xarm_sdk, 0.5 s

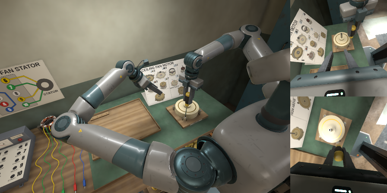R 449 -75 202, -1 0 -100, -99 -17 1, 29. L 549 76 277, 0 -65 -76, -100 1 0, 46. Base. Camera -31 391 775, 72 -29 -63, -43 -90 -8
right.set_servo_cartesian([449.3, -75.2, 201.8, 179.3, 0.0, -80.2])
right.set_gripper_position(192)
left.set_servo_cartesian([548.8, 76.2, 276.6, -179.8, -40.5, -90.4])
left.set_gripper_position(308)
base.move(0.0, 0.0, 0.0)

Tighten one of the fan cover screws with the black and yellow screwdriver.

right.set_servo_cartesian([448.5, -71.2, 197.4, 179.2, -0.2, -80.0])
right.set_gripper_position(0)
left.set_servo_cartesian([548.8, 76.0, 276.8, -179.8, -40.4, -90.4])
base.move(0.0, 0.1, 0.0)
